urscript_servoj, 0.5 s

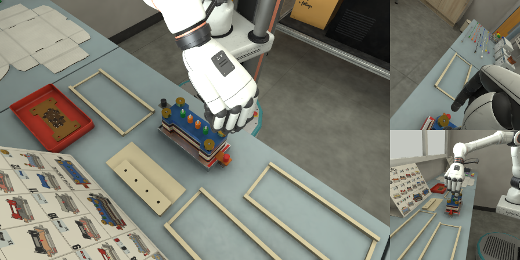R joints -45 19 91 20 67 -98, 395 512 133, 1 0 -100, -29 96 -1, 18, tips 21 39 177, 22 94 178, 9 62 105, -14 57 94, -30 56 84. Torso joints 428. Base. Camera 632 753 561, -32 -48 -82, -85 53 2
servoj([-0.7851, 0.3316, 1.5875, 0.3530, 1.1649, -1.7154])
rq_move(222)
set_thumb([0.021, 0.039, 0.177])
set_index([0.022, 0.094, 0.178])
set_middle([0.009, 0.062, 0.105])
set_ring([-0.014, 0.057, 0.094])
set_little([-0.030, 0.056, 0.084])
set_torso([0.428])
set_base([0.000, 0.000, 0.0000])

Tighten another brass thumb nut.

servoj([-0.7807, 0.3740, 1.6143, 0.4070, 1.1347, -1.7866])
set_index([0.021, 0.094, 0.178])
set_ring([-0.014, 0.057, 0.093])
set_base([0.000, 0.000, 0.0003])
